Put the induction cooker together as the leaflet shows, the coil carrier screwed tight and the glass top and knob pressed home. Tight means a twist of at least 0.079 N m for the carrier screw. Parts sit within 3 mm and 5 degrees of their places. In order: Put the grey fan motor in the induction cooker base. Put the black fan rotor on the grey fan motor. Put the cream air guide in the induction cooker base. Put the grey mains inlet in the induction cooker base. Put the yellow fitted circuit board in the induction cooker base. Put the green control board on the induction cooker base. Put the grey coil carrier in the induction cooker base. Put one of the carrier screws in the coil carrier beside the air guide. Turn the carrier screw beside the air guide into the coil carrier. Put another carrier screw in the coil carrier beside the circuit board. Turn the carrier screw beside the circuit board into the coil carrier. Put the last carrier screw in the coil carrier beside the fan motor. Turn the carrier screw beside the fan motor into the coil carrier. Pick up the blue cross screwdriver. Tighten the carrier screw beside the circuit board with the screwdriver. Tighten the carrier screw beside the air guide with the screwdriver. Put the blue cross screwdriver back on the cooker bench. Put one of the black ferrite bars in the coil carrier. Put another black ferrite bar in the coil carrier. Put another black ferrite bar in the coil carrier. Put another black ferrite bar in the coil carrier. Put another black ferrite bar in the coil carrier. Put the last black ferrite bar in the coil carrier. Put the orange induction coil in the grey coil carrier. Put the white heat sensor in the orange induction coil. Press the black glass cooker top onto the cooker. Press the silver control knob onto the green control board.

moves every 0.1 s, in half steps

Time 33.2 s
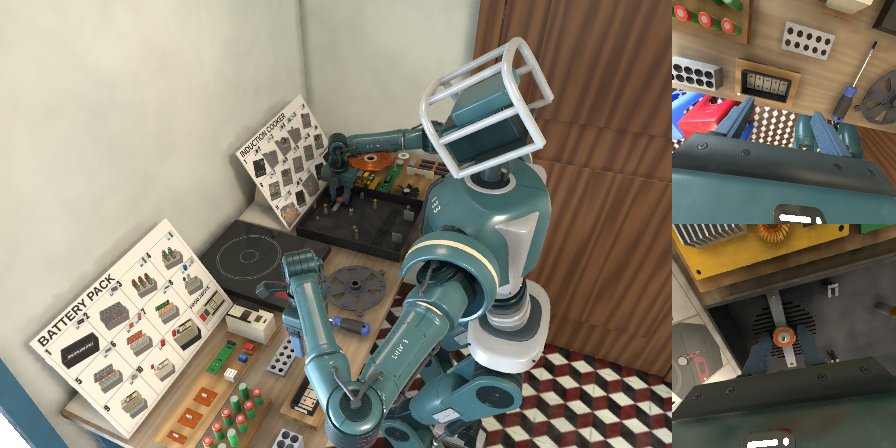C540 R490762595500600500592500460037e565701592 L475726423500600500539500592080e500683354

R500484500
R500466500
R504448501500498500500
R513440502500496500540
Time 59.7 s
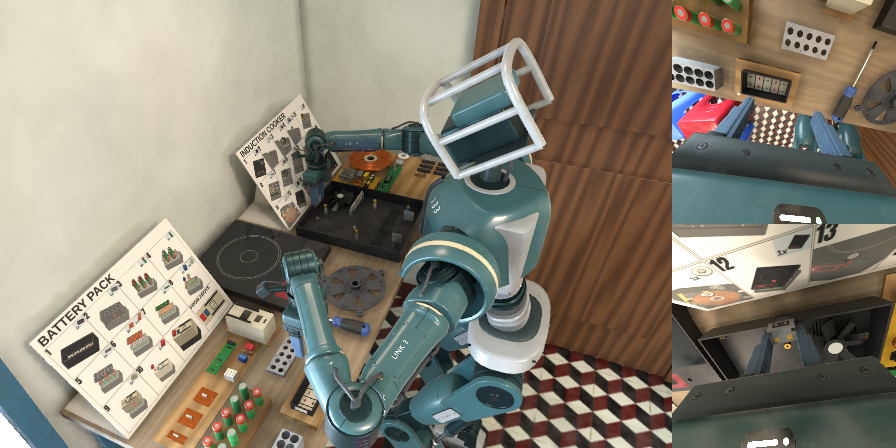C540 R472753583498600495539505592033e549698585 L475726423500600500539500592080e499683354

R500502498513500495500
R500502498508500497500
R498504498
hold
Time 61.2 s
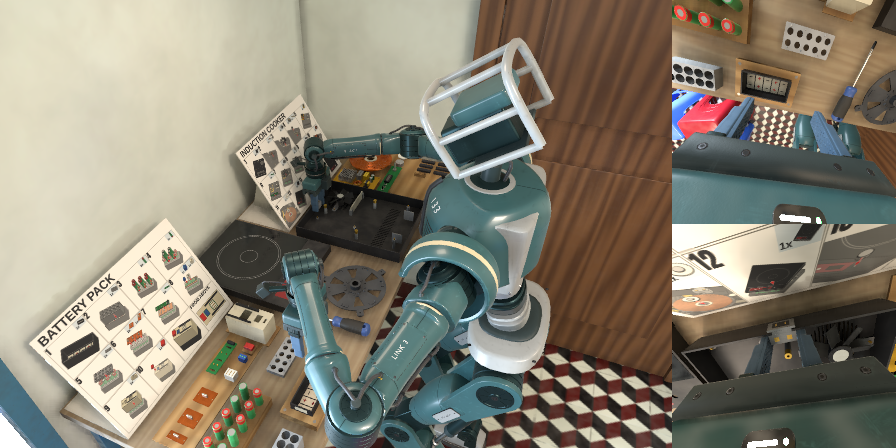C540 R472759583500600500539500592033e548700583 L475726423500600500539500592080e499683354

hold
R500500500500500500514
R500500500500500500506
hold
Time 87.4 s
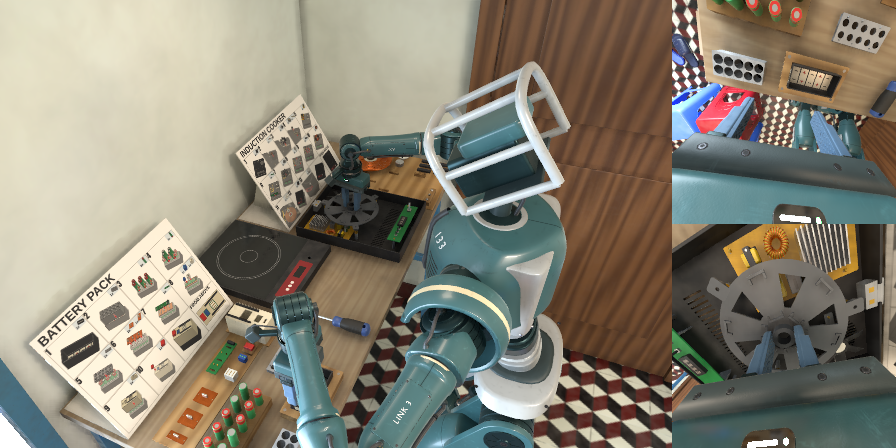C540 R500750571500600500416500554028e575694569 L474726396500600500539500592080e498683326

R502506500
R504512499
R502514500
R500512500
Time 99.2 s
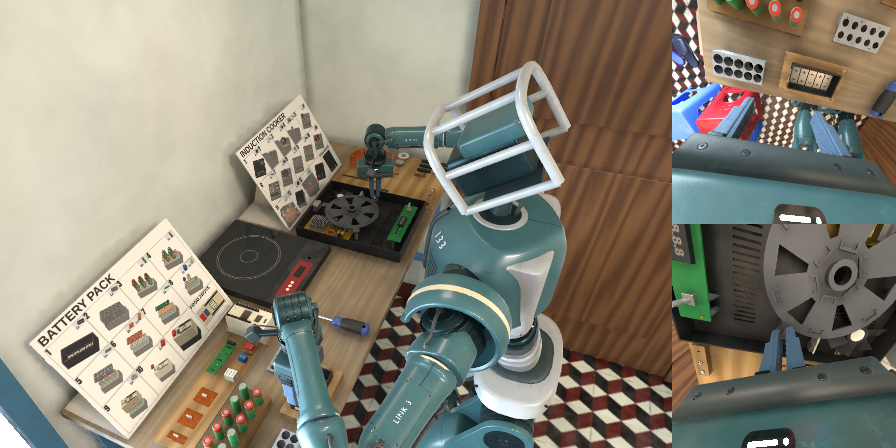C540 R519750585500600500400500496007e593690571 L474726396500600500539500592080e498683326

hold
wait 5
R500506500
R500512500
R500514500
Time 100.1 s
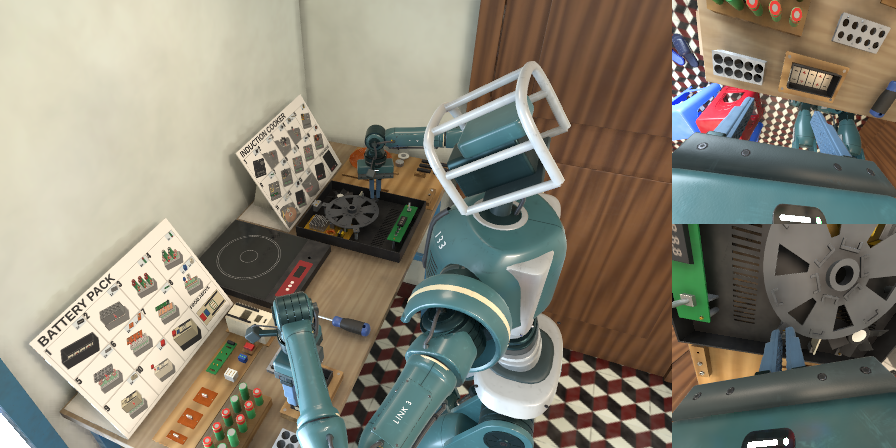C540 R519751585500600500400500497007e593690571 L474726396500600500539500592080e498683326

R500512500e500498500
Re500492502
hold
hold
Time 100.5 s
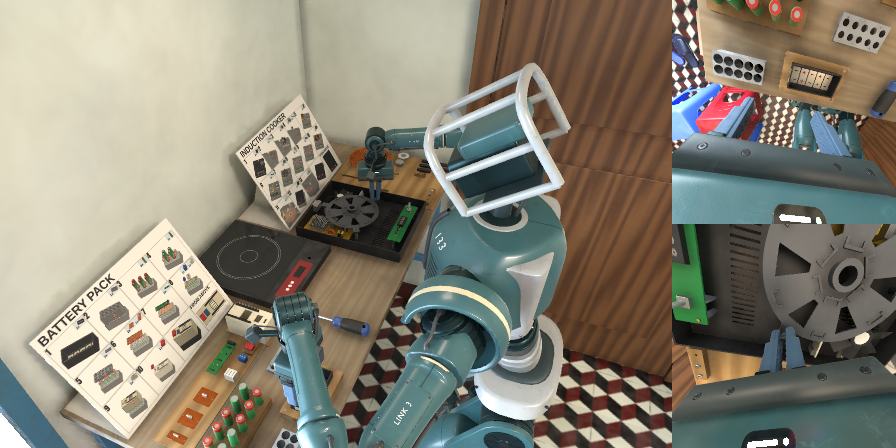C540 R519753585500600500400500497007e592690571 L474726396500600500539500592080e498684326

hold
R500502502500542500500
R500502502500586500500
R500502502500602500500
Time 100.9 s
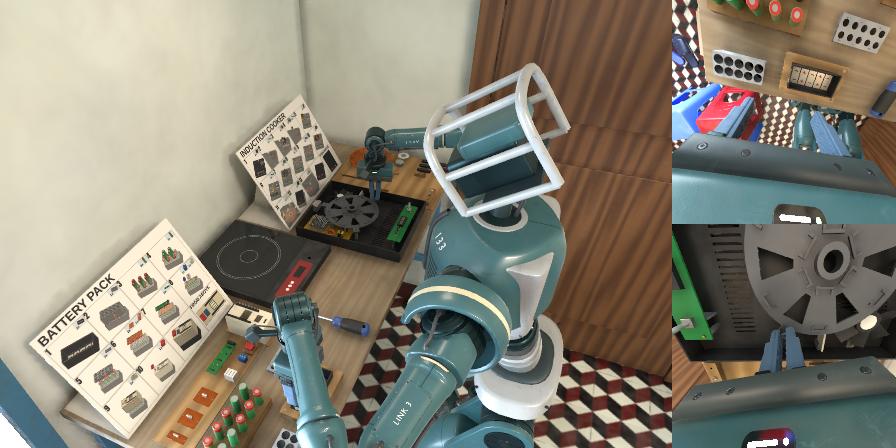C540 R519753585500600500404500528007e592690571 L474726396500600500539500592080e498683326

R500502500500602500500
R500502500500602500500
R500502500500602500500
R502502500500602500500
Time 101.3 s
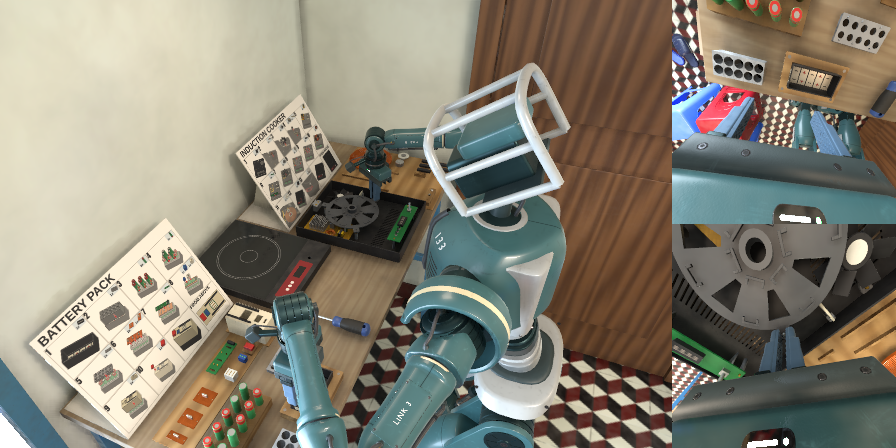C540 R519753585500600500451501587007e592691571 L474726396500600500539500592080e498683326

R502502500500602500500
R502502500500602500500
R502502500500602500500
R502502500500602500500
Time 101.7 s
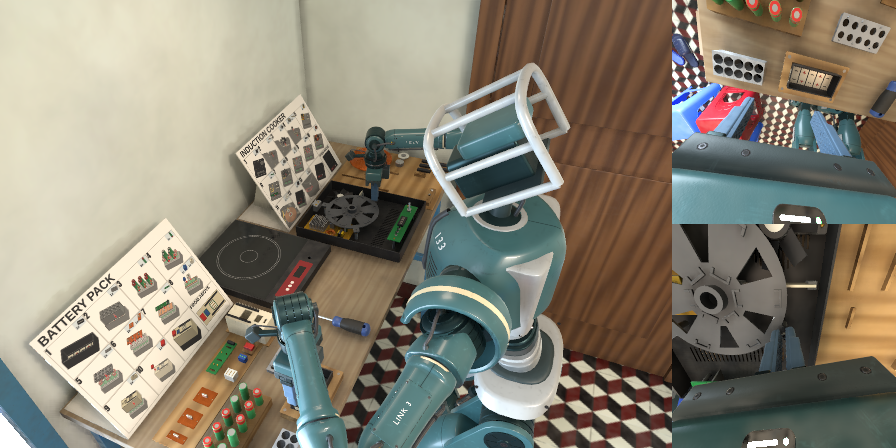C540 R519753586500600500526500597007e593691571 L474726396500600500539500592080e498683326

R502502498500602500500
R502502498500602500500
R502502498498602498500
R502502498498602498500e498494500
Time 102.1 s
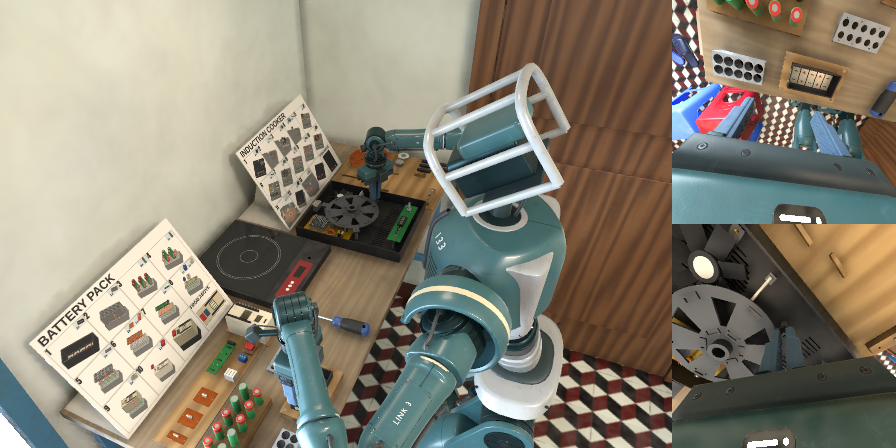C540 R519753586500600500586500551007e593692571 L474726396500600500539500592080e498683326

R502502498498602500500
R502500498500602500500
R500500498500602500500
R500500498498602500500
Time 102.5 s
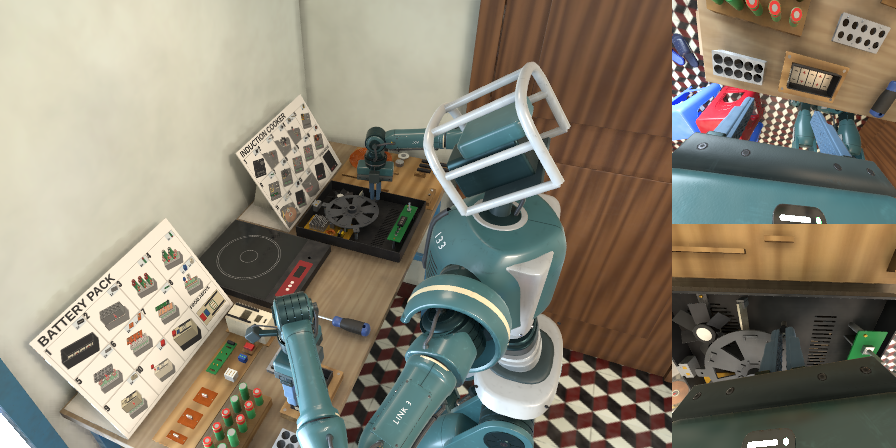C540 R519753586500600500597500476007e593691571 L474726396500600500539500592080e498683326

R500500498498602500500
R500500498498602500500
R500500498500602500500
R500500498500602500500
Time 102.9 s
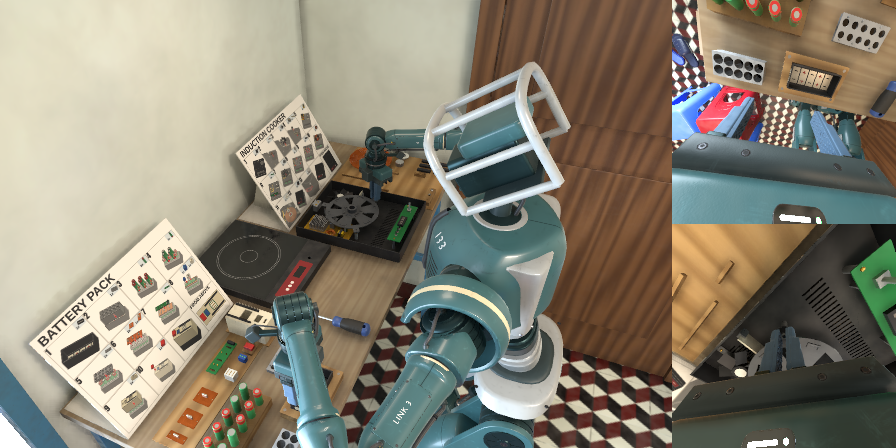C540 R519753586500600500553500415007e593692571 L474726396500600500539500592080e498683326

R498500498498594500515
R498500498498560500506
R500502500500522500500
hold
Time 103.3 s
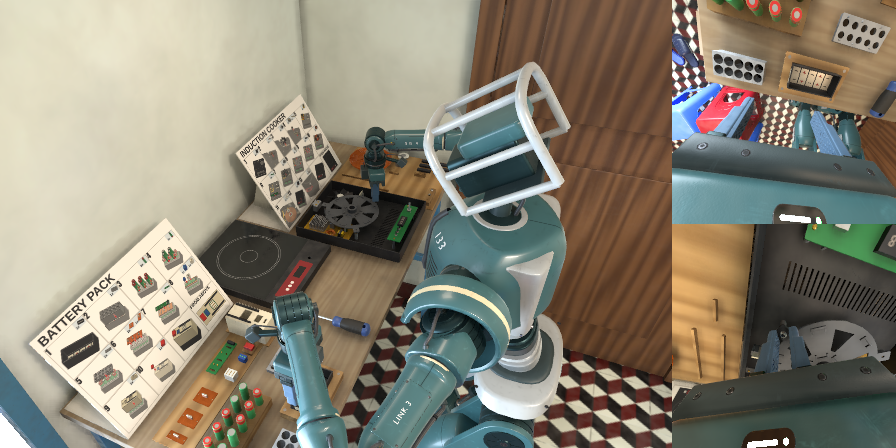C540 R519753585500600499510499400013e592693571 L474726396500600500539500592080e498683326

R500500500500492500500
R500500500500452500500
R500500500500412500500
R500500502500394500500
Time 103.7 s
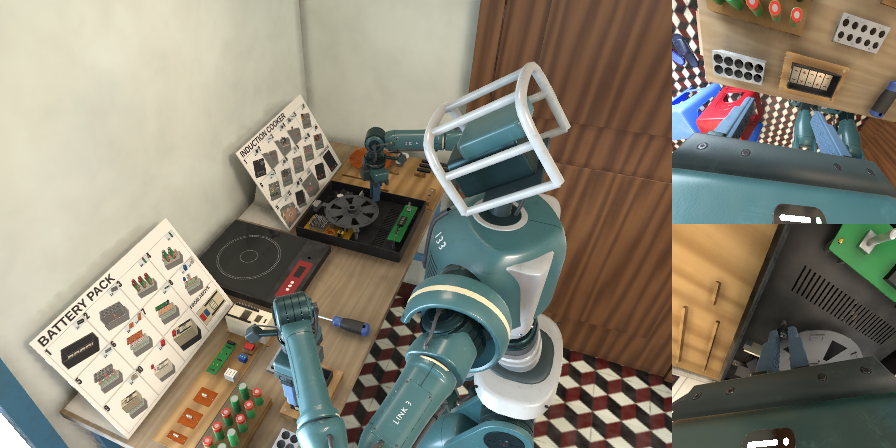C540 R519753585500600499543499410013e592692571 L474726396500600500539500592080e498683326

R500500502500390500500
R500500500500388500500
R500500498500388500500
R500500500500390500500
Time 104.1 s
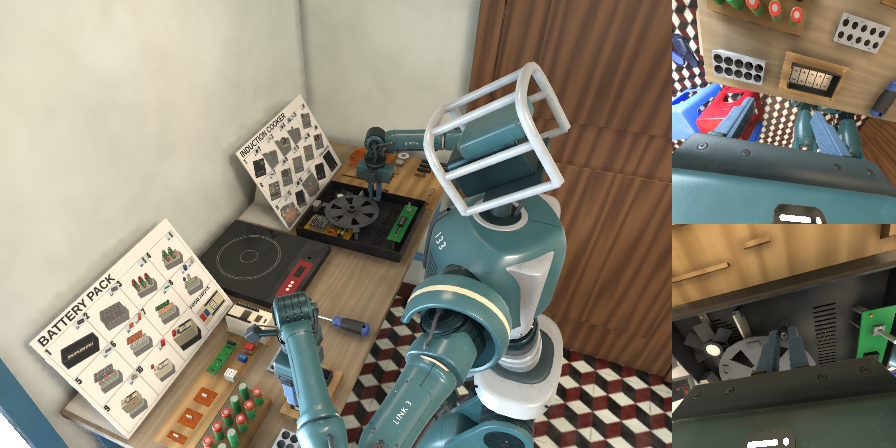C540 R519753585500600499596500471013e592692571 L474726396500600500539500592080e498683326

R500500500500390500500e500488502
R500500500500390500500
R500498500500390502500
R500500500500390502500
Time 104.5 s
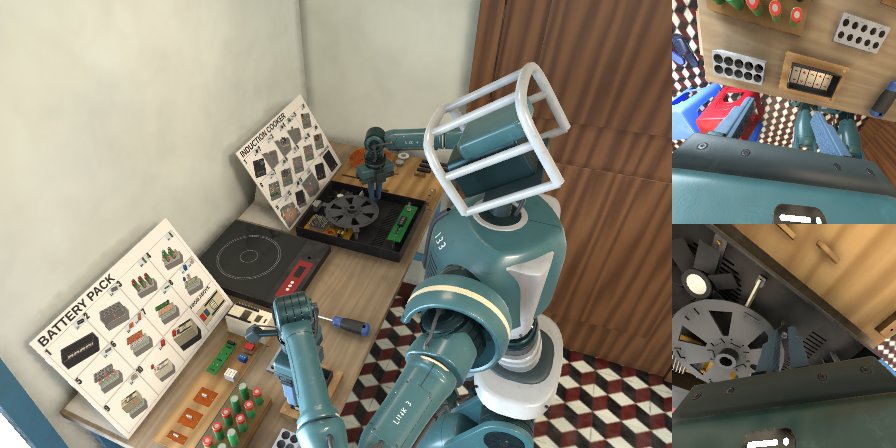C540 R519753585500600499586500552013e592691571 L474726396500600500539500592080e498683326

R500500500500390500500
R500500500500390500500
R500500500500390500500
R500500502500390500500
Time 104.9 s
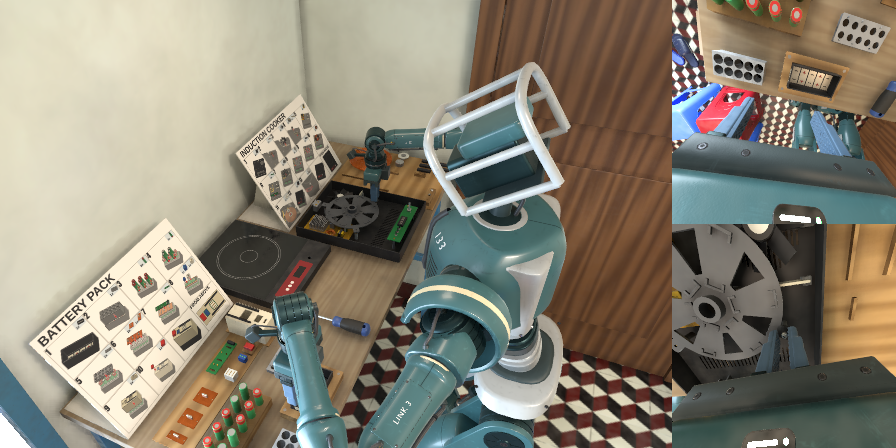C540 R519753585500600499520501598013e592691571 L474726396500600500539500592080e498683326

R500500500500388500500
R500500500500388500500
R500500500500390500500
R500500500500390500500
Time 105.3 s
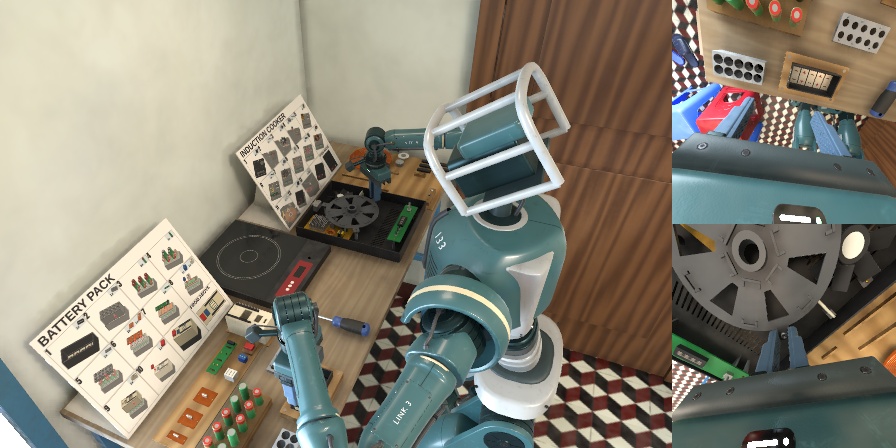C540 R519753585500600499440501580013e592691571 L474726396500600500539500592080e498683326

R500500500500390500500
R500500500500390500500
R500500500500390500500
R500500500500390500500
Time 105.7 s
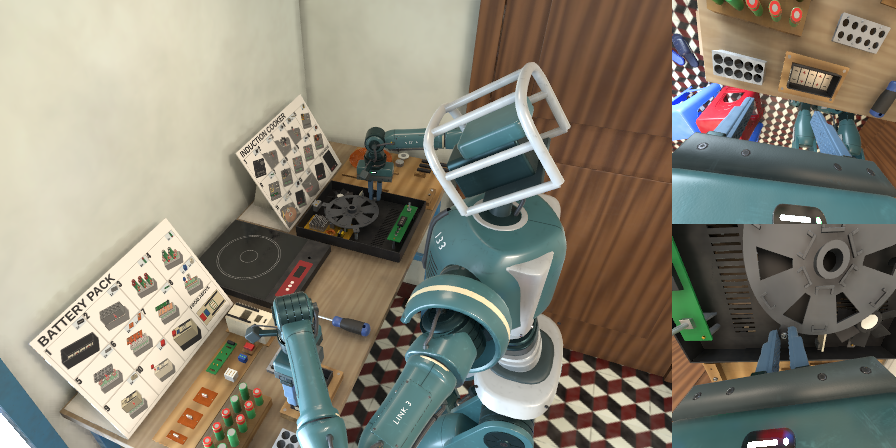C540 R519753585500600500400500509013e592691571 L474726396500600500539500592080e498683326

R500500500500388500500
R500500500500390500500e500488502
R500500500500390500500
R500498500500390500500
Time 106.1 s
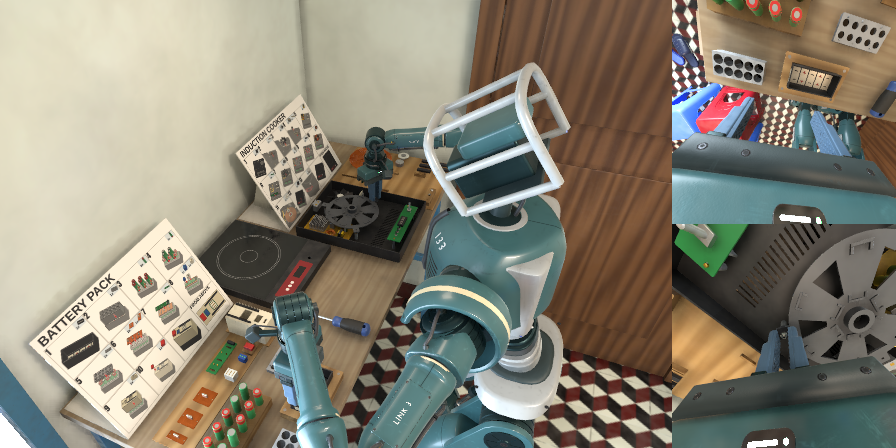C540 R519753586500600500426500432013e592689571 L474726396500600500539500592080e498683326

R500500500500396500500
R500504500500436500500
R500506500500478500500
R500506500
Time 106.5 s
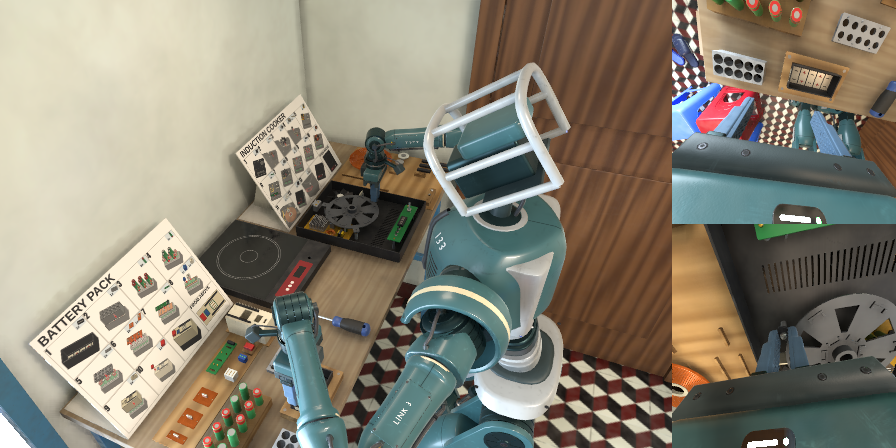C540 R519754585500600500468499405013e592689571 L474726396500600500539500592080e498683326

hold
hold
R500500500500500500487
hold
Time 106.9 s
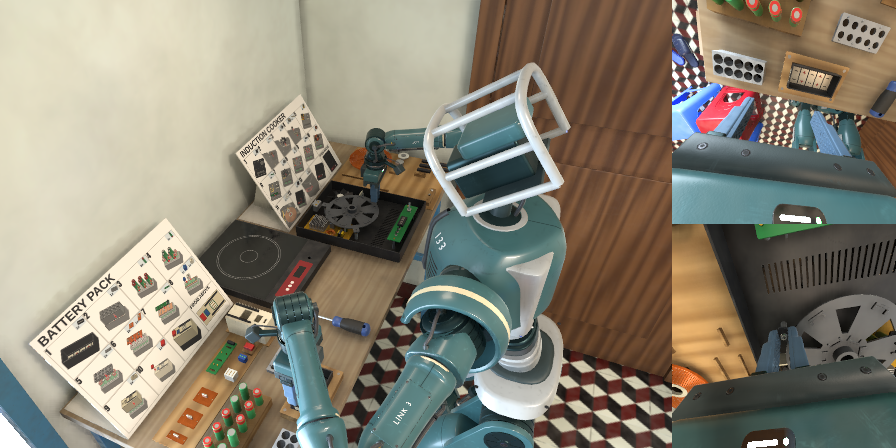C540 R519754586500600500468500405010e592689571 L474726396500600500539500592080e498683326

hold
hold
hold
hold
R500500500500546500500
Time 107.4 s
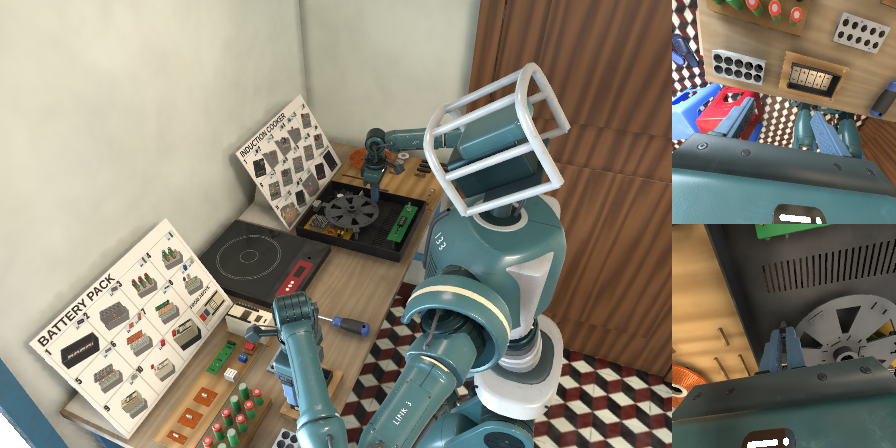C540 R519754586500600500468499405008e592689571 L474726396500600500539500592080e498683326

R500500500500594500500
R500498500500610500500
R500498500500610500500
R500498500500610500500
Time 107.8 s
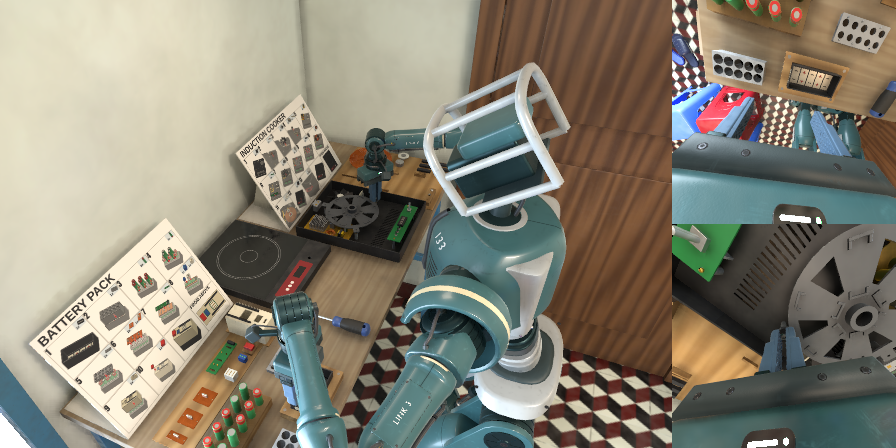C540 R519754586500600500411500454008e592690571 L474726396500600500539500592080e498683326

R500498500500610500500
R500498500500610500500
R500498500500610500500
R500498500500610500500
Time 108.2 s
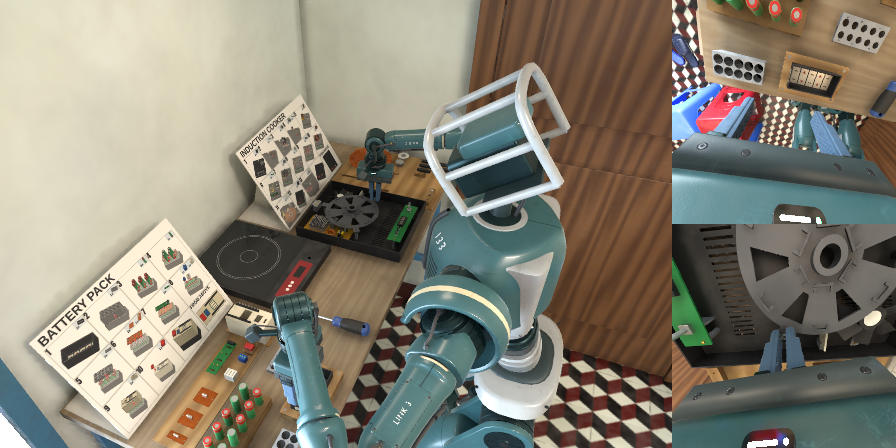C540 R519754586500600500406500535008e592691571 L474726396500600500539500592080e498683326

R500498500500610500500
R500498500500612500500
R500498500500612500500
R500498500500610500500e500494500
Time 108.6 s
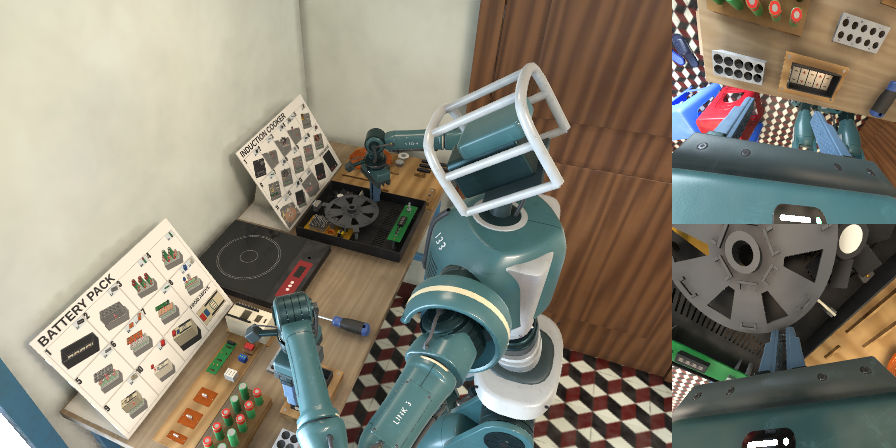C540 R519754586500600499463501593008e592692571 L474726396500600500539500592080e498683326

R500498500500610500500
R500498500500612500500
R500498500500612500500
R500498500500610500500
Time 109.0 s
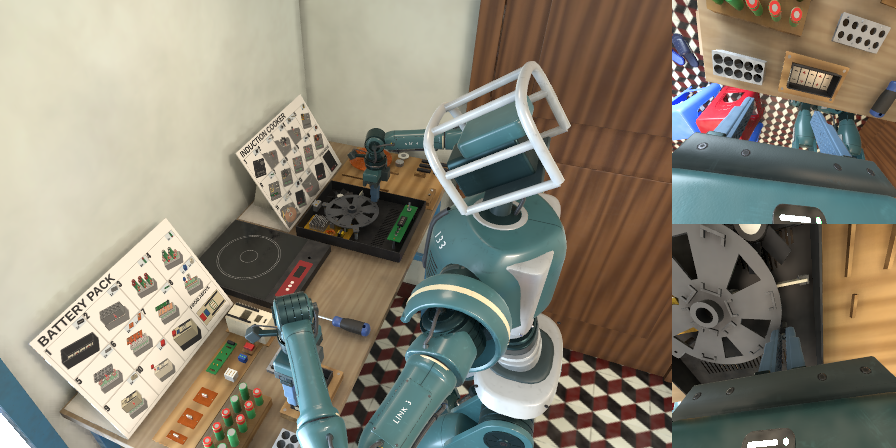C540 R519754586500600499544501590008e592691571 L474726396500600500539500592080e498683326

R500498500500610500500
R500498500500612500500
R500498500500612500500
R500498500500610500500
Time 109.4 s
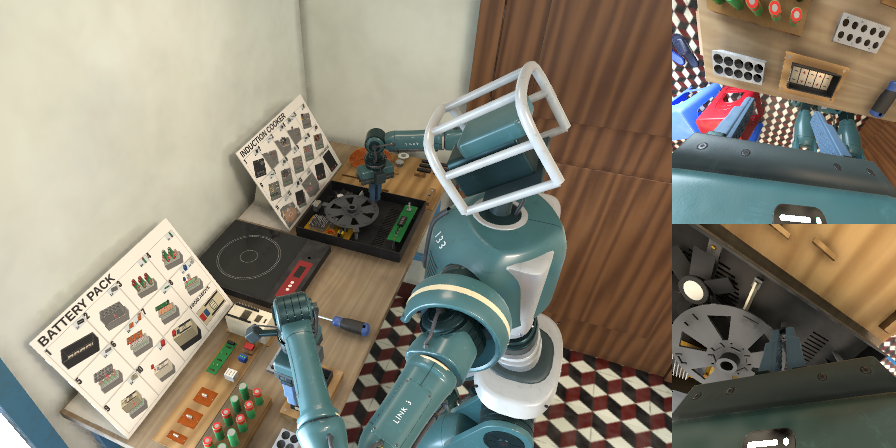C540 R519754586500600500596500528008e592692571 L474726396500600500539500592080e498683326

R500498500500612500500
R500498500500612500500
R500498500500610500500
R500498500500610500500e500492502
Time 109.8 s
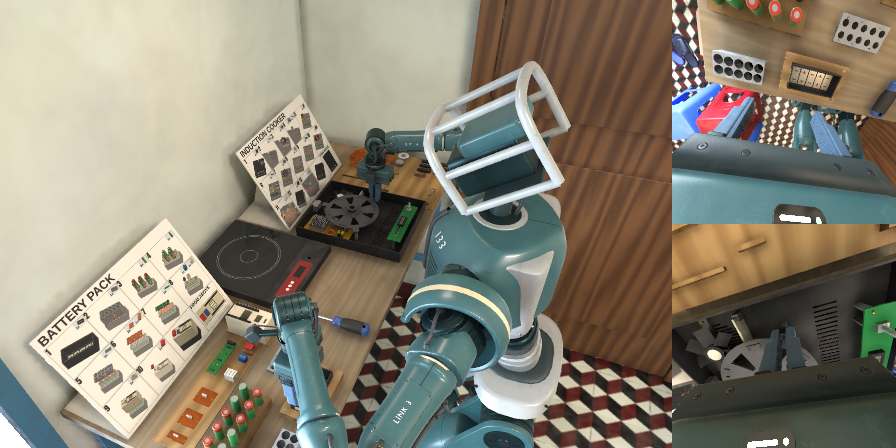C540 R519754586500600499585500447008e592693571 L474726396500600500539500592080e498683326

R500498500500612500500
R500498500500612500500
R500498500500604500514
R500498500500564500505
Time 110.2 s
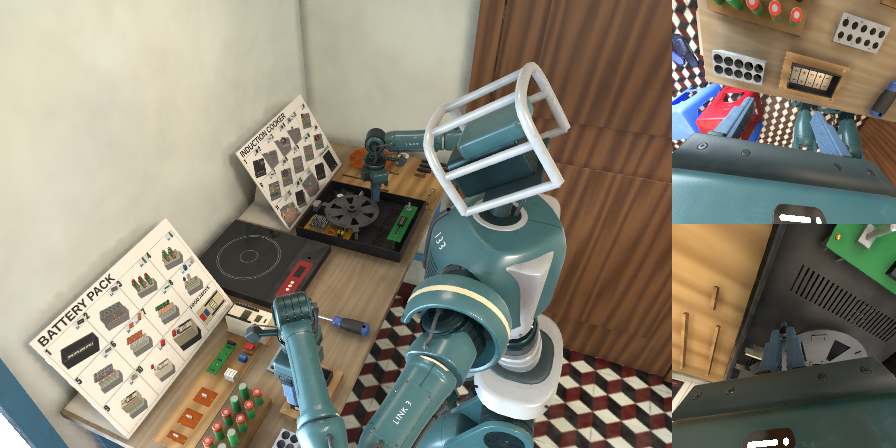C540 R519754586500600499520499402008e592692571 L474726396500600500539500592080e498683326

hold
R500500500500504500500
R500502500500492500500
R500500500500454500500
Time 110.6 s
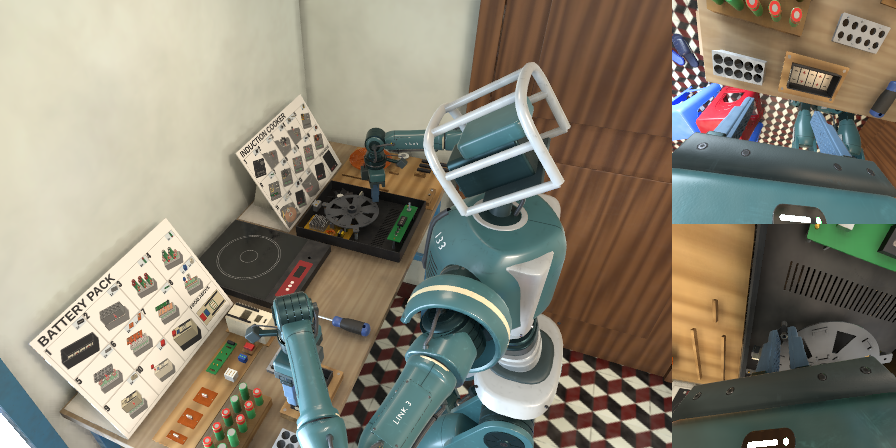C540 R519754586500600500512500401013e592692571 L474726396500600500539500592080e498683326

R500500500500412500500
R500500500500392500500
R500500500500390500500
R500500500500390500500
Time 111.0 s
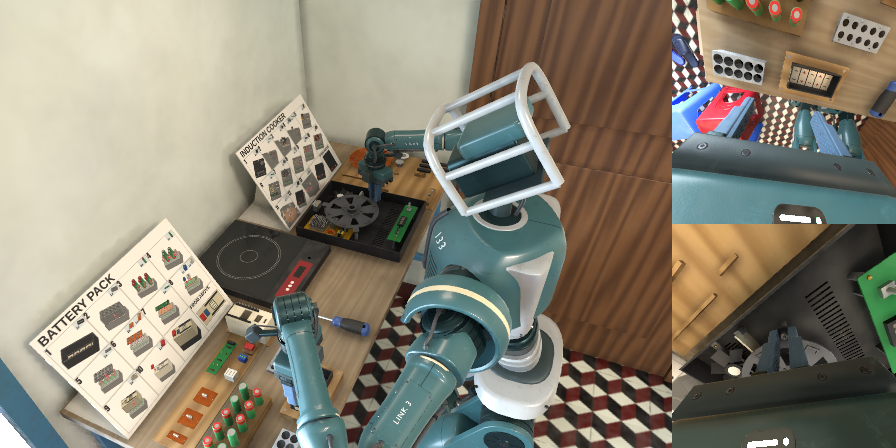C540 R519754586500600499575500434013e592692571 L474726396500600500539500592080e498683326

R500500500500390500500
R500500500500390500500
R500500500500388500500
R500500500500388500500
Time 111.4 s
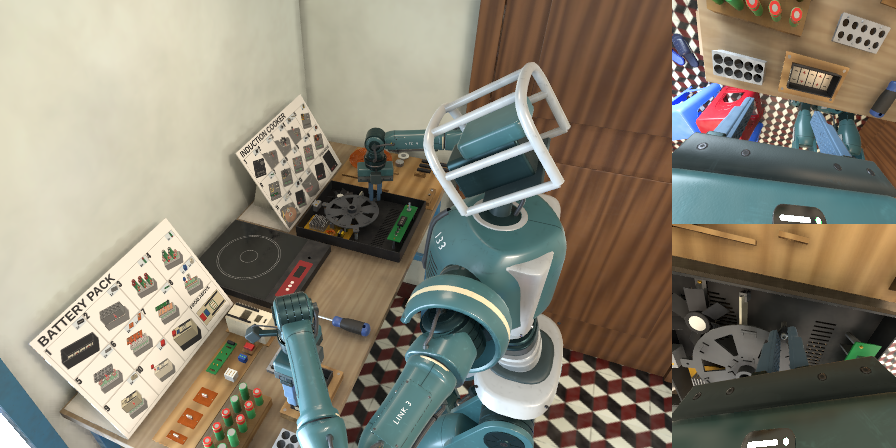C540 R519754586500600499599500512013e592692571 L474726396500600500539500592080e498683326

R500500500500390500500
R500500498500390500500
R500500498500390500500
R500500500500390500500
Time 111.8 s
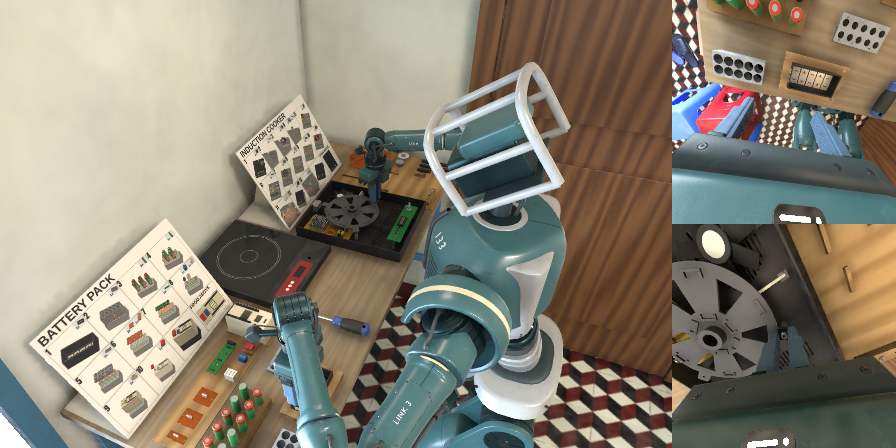C540 R519754585500600499557500582013e592692571 L474726396500600500539500592080e498683326

R500500500500390502500e502490502
R500500500500390502500
R500500502500390500500
R502502500500388500500
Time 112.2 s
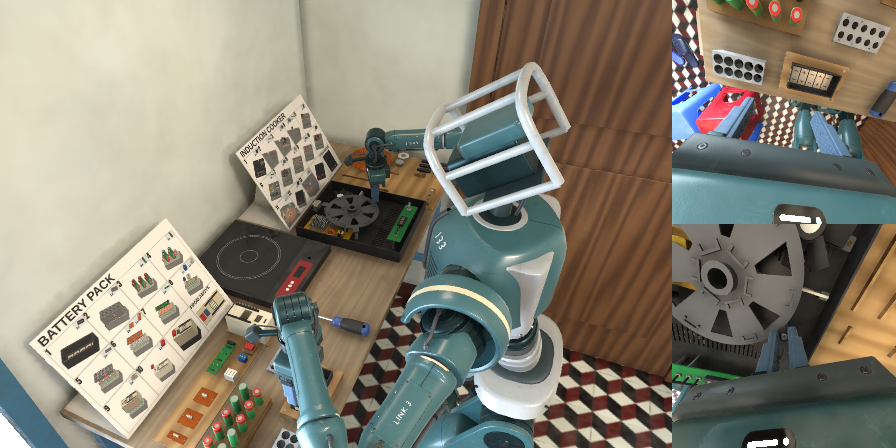C540 R519754586500600499478501597013e592691571 L474726396500600500539500592080e498683326

R502500500500390500500
R500500500500390500500
R500500500500390500500
R500500500500390500500
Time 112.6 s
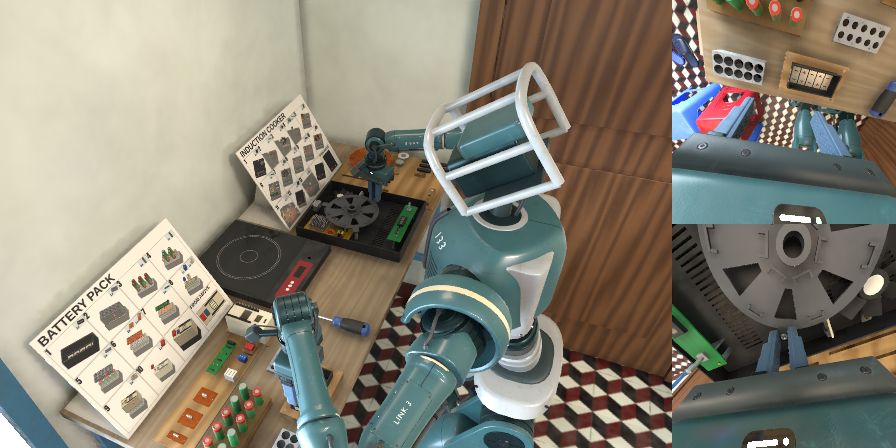C540 R519754585500600499413500549013e592691571 L474726396500600500539500592080e498683326

R500500500500390500500
R500500500500390500500
R500500500500390500500
R500500502500390500500
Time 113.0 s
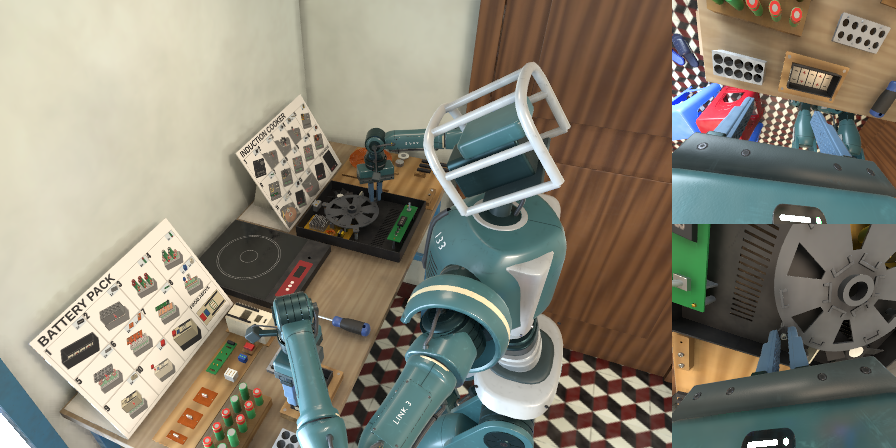C540 R519754585500600499405500468013e592691571 L474726396500600500539500592080e498683326

R500500502500388500500
R500500500500388500500e500494500
R500500498500398500500
R500498500500438500500
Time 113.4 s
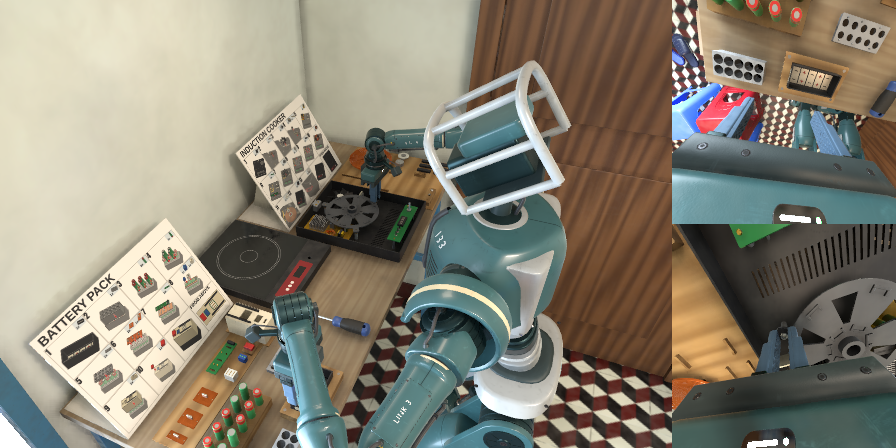C540 R519754586500600499458499409013e592690571 L474726396500600500539500592080e498683326

R500500500500478500500
hold
R500500500500500500487
hold
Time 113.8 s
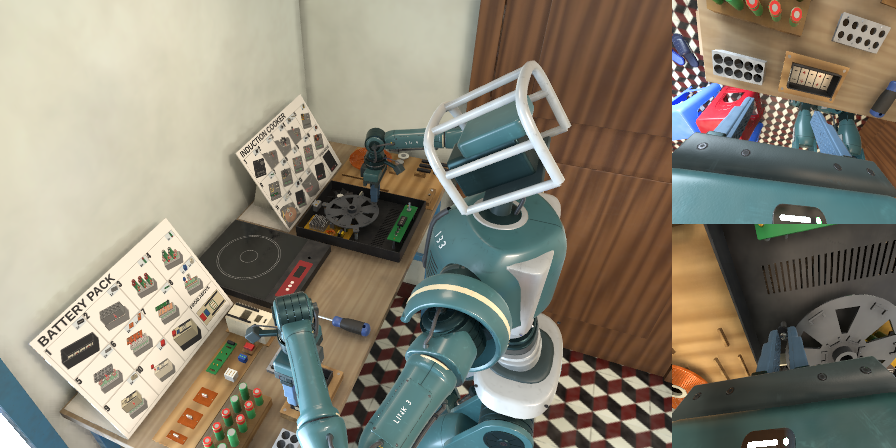C540 R519754586500600499468499405009e592690571 L474726396500600500539500592080e498683326

hold
hold
hold
hold
R500500500500546500500
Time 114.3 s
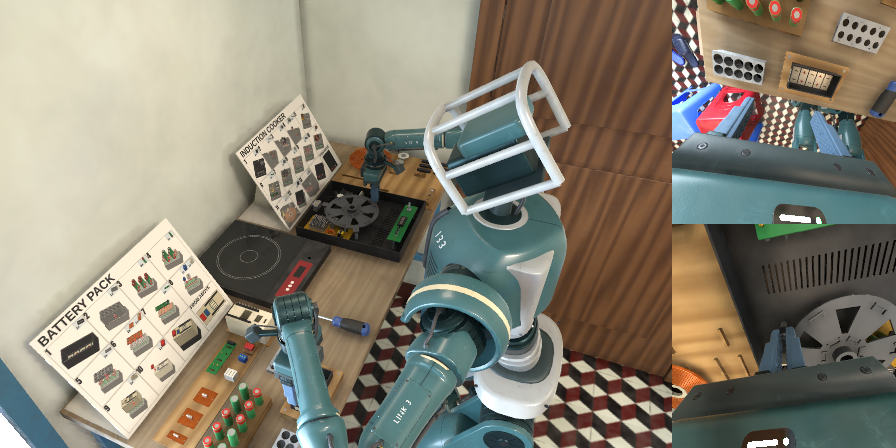C540 R519754586500600499463499407008e592690571 L474726396500600500539500592080e498683326

R500500500502592500500
R500500500502608500500
R500500500500610500500
R500500500500612500500
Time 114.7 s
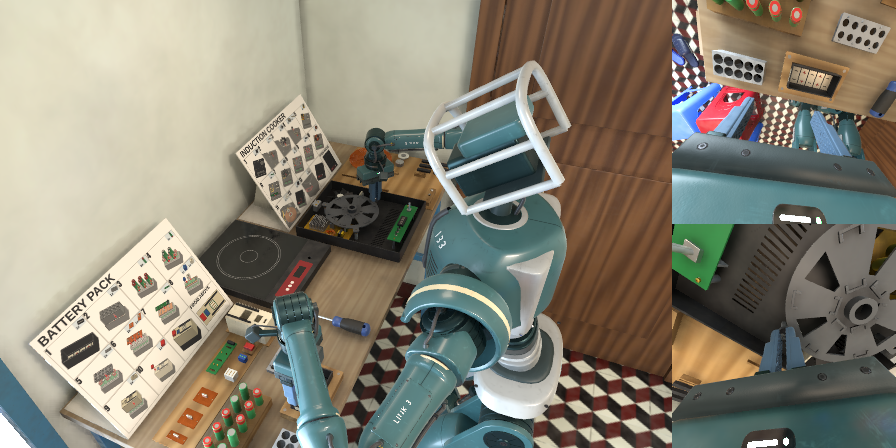C540 R519754586500600499407500463008e592691571 L474726396500600500539500592080e498683326

R500500500500610500500
R500500500500610500500e500492502
R500500500500612500500
R500500500500612500500
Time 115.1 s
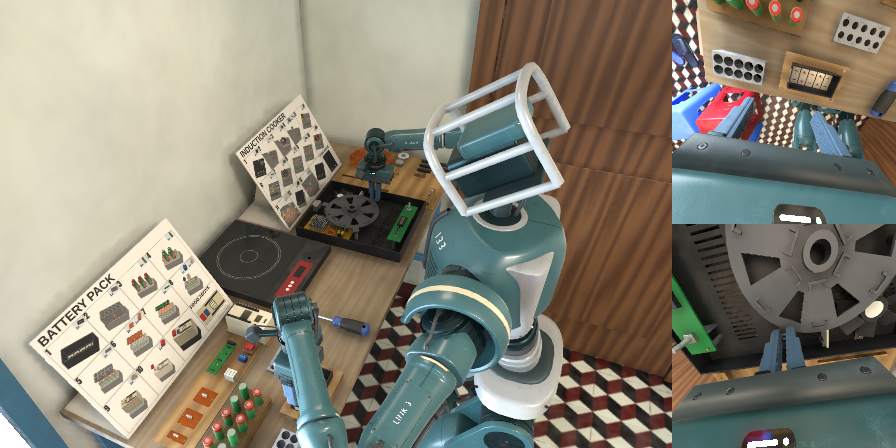C540 R519754586500600499411501545008e592690571 L474726396500600500539500592080e498683326

R500500500500610500500
R500498500500610500500
R500498500500610500500
R500498500500610500500
